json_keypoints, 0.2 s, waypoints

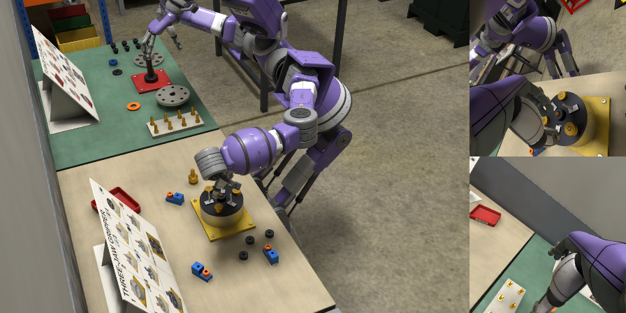R 423 -157 331, 0 0 -100, 100 0 0, 96, tips 15 -12 123, 21 106 124, 4 106 125, -13 107 122. L 469 405 160, 16 -18 -97, 75 66 0, 34, tips 15 -22 124, 24 -71 125, 6 -71 125, -10 -40 66. Base. Camera 888 1447 1211, -32 -70 -64, -90 43 -2
{"right": {"points": [422.9, -156.4, 450.8, 364.6, -156.5, 330.9, 480.6, -156.6, 330.7], "thumb": [14.9, -11.9, 123.1], "index": [21.1, 105.6, 124.2], "middle": [3.9, 106.2, 125.3], "ring": [-12.6, 106.7, 121.6]}, "left": {"points": [450.0, 426.9, 276.9, 489.2, 423.4, 160.3, 448.7, 387.5, 160.4], "thumb": [15.4, -22.2, 124.1], "index": [23.5, -71.5, 125.4], "middle": [6.3, -71.2, 125.5], "ring": [-9.8, -40.3, 65.6]}, "base": [0.0, 0.0, 0.000]}

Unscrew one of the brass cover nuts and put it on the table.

{"right": {"points": [421.7, -156.0, 451.6, 363.7, -156.0, 331.6, 479.7, -156.0, 331.6]}, "left": {"points": [452.3, 424.5, 271.4, 492.2, 419.2, 155.0, 449.7, 383.8, 155.1], "thumb": [15.4, -21.2, 125.1], "index": [23.5, -73.5, 126.4], "middle": [7.2, -70.9, 125.4], "ring": [-9.8, -40.3, 65.7]}, "base": [0.2, -0.3, 0.000]}
